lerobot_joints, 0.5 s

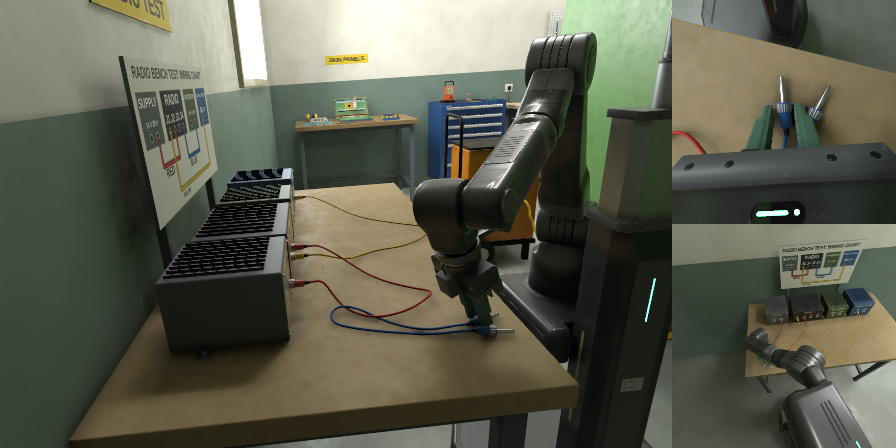R joints -135 39 72 9 87 -155, -261 359 18, 11 -33 -94, -95 -31 0, 23. Torso joints 326. Base. Camera -857 632 414, 94 -6 -33, -9 -99 -6
{"j1.pos": -135.2, "j2.pos": 38.9, "j3.pos": 71.8, "j4.pos": 9.1, "j5.pos": 87.3, "j6.pos": -154.6, "grip.pos": 21, "t1.pos": 326.2, "forward.pos": 0.0, "left.pos": 0.0, "turn_left.pos": 0.0}

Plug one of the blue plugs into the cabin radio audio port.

{"j1.pos": -134.9, "j2.pos": 39.7, "j3.pos": 70.4, "j4.pos": 9.0, "j5.pos": 87.9, "j6.pos": -154.9, "grip.pos": 21, "t1.pos": 326.2, "forward.pos": 0.2, "left.pos": 0.0, "turn_left.pos": 0.0}
